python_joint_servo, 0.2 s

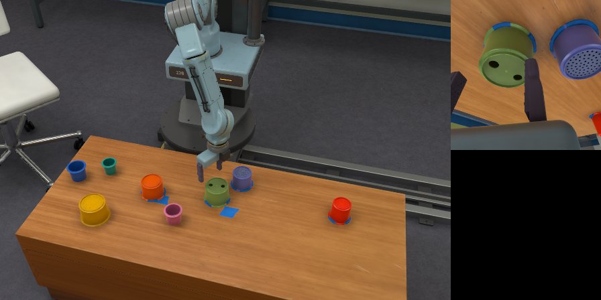R joints -9 64 19 100 -54 28 -4, 532 199 487, 1 0 -100, -86 50 -1, 72. Torso joints 306. Base. Camera 1645 521 1582, -73 -19 -66, -26 97 0
arm.servo_j([-0.164, 1.115, 0.336, 1.753, -0.950, 0.481, -0.069])
arm.gripper.move(0.072)
torso.move(0.306)
base.move(0.000, 0.000, 0.000)

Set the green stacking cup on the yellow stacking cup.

arm.servo_j([-0.164, 1.116, 0.329, 1.762, -0.953, 0.468, -0.060])
